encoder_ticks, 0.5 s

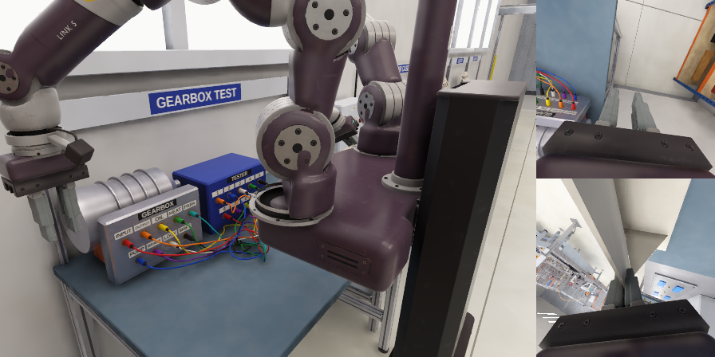R joints 33 33 16 117 106 -47 -64, 242 -494 1109, -42 -57 -71, 86 -1 -50, 7. L joints 41 -12 66 72 0 54 -40, 329 421 1177, 0 0 -100, -1 100 0, 25. Torso joints 889. Base. Camera -201 578 1431, 58 -73 -36, -79 -62 0
2422,2423,2232,3383,3257,1510,1323,7,2514,1912,2803,2865,2046,2662,1590,25,889,0,0,2048

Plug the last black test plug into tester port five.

2256,2400,2239,3427,3382,1485,1371,0,2514,1912,2803,2865,2046,2662,1590,25,889,0,0,2048
